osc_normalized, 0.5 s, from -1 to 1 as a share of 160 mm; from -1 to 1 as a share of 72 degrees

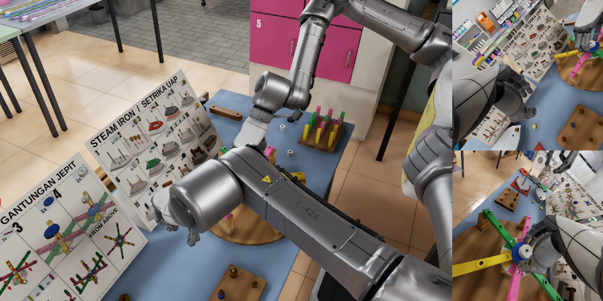R 499 208 118, 0 -1 -100, 17 99 -1, 45, tips 14 20 134, 26 81 135, 7 81 135, -11 43 71. L 483 533 244, 0 0 -100, -92 40 0, 32, tips 15 -27 134, 25 -75 135, 7 -75 135, -11 -44 71. Base. Camera 205 849 804, 38 -65 -66, -87 -48 -2

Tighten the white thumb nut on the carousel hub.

[-0.001, 0.006, -0.001, 0.001, 0.002, 0.503, 0.14, 0.000, 0.000, 0.000, 0.000, 0.000, 0.000, 0.000, 0.000, 0.000, 0.000, 0.000, 0.000, 0.004, -0.002, -0.001, 0.000, 0.000, 0.000, 0.38, 0.000, 0.000, 0.000, 0.000, 0.000, 0.000, 0.000, 0.000, 0.000, 0.000, 0.000, 0.000, 0.000, 0.000, 0.000]
